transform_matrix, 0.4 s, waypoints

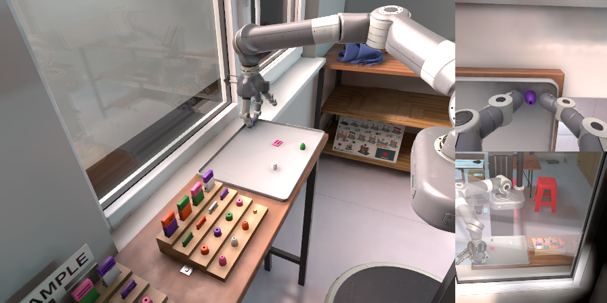R 655 -204 29, 0 -2 -100, -9 -100 2, 20, tips 0 -23 176, 30 125 157, 0 21 178, -30 125 157. Camera 271 692 552, 40 -72 -56, -90 -44 -8
matrix: 0.996 -0.088 -0.002 0.655 -0.088 -0.996 -0.017 -0.204 0.000 0.017 -1.000 0.029; gripper: 0.020; thumb: 0.000 -0.023 0.176; index: 0.030 0.125 0.157; middle: 0.000 0.021 0.178; ring: -0.030 0.125 0.157

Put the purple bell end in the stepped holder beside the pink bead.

matrix: 0.996 -0.088 -0.002 0.655 -0.088 -0.996 -0.018 -0.204 0.000 0.018 -1.000 0.028; gripper: 0.008; thumb: 0.000 -0.018 0.176; index: 0.030 0.126 0.156; middle: 0.000 0.016 0.178; ring: -0.030 0.124 0.158
